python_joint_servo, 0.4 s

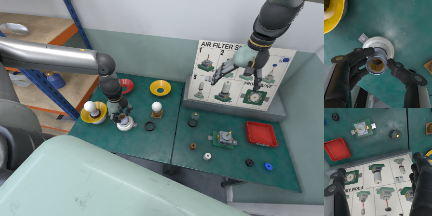R joints 120 18 -107 88 -84 28 67, 557 -89 1113, 0 0 -100, 0 100 0, 126, tips 0 -75 145, 23 74 147, 0 74 147, -23 74 147. L joints 105 68 -125 126 -72 -9 -75, 379 356 877, -1 5 -100, 77 -64 -4, 36, tips 0 26 145, 23 -15 144, 0 -28 147, -23 -22 146. Torso joints 754. Base. Camera 122 29 1469, 53 21 -82, 37 -93 0
right.servo_j([2.087, 0.316, -1.875, 1.530, -1.464, 0.491, 1.165])
right.gripper.move(0.126)
right.move_thumb(0.000, -0.075, 0.145)
right.move_index(0.023, 0.074, 0.147)
right.move_middle(0.000, 0.074, 0.147)
right.move_ring(-0.023, 0.074, 0.147)
left.servo_j([1.831, 1.189, -2.185, 2.199, -1.260, -0.163, -1.302])
left.gripper.move(0.036)
left.move_thumb(0.000, 0.026, 0.145)
left.move_index(0.023, -0.015, 0.144)
left.move_middle(0.000, -0.028, 0.147)
left.move_ring(-0.023, -0.022, 0.146)
torso.move(0.754)
base.move(0.000, 0.000, 0.000)

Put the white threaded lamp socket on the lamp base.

right.servo_j([2.082, 0.317, -1.876, 1.533, -1.460, 0.487, 1.168])
left.servo_j([1.837, 1.190, -2.210, 2.213, -1.239, -0.197, -1.293])
left.gripper.move(0.020)
left.move_thumb(0.000, 0.011, 0.140)
left.move_index(0.023, -0.016, 0.145)
left.move_middle(0.000, -0.012, 0.143)
left.move_ring(-0.023, -0.012, 0.142)
torso.move(0.757)
